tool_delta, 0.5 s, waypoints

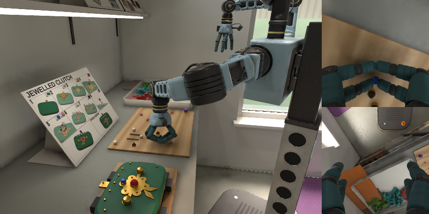R 362 149 1308, 0 100 0, -62 0 -78, 112, tips 19 -66 131, 19 66 131, -19 66 131, -19 -66 131. L 2 460 775, 3 99 -14, -99 0 -17, 0, tips 19 7 108, 19 -6 108, -19 -10 110, -19 11 109. Base. Camera 476, 0 36 93, 100 0 0

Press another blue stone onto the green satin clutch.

R500500500 L501500492t500499500i500502499m500505497r500495497 B500500500
